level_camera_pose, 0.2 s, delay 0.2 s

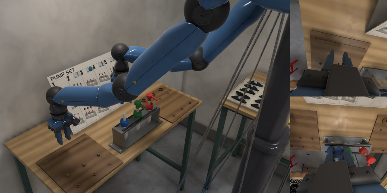R -87 699 1037, 1 100 0, 46 0 89, 30. L -329 823 896, 0 100 0, 66 0 76, 30. Base. Camera 1710, 1 55 83, 100 -2 0
R478675509501600500546500589030 L418706474500600500566500576030 B500500500

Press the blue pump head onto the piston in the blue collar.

R480675497500600499562500579021
